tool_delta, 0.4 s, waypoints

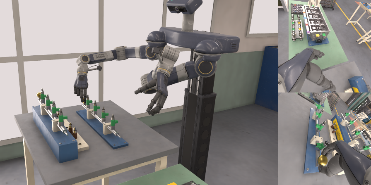R -302 553 1552, 1 100 0, 8 0 -100, 33, tips 15 23 125, 24 71 126, 7 71 126, -10 40 66, -21 39 60. L 33 374 1057, -73 68 -9, -44 -36 82, 96, tips 15 12 123, 21 -106 124, 4 -106 125, -13 -107 122, -28 -104 102. Base. Camera 647, 1 31 95, 100 -4 0

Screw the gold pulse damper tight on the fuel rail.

R500500501500499501481t502518495i498488497m499489496r500500497l500500498 L500500500500500500500 B500500500
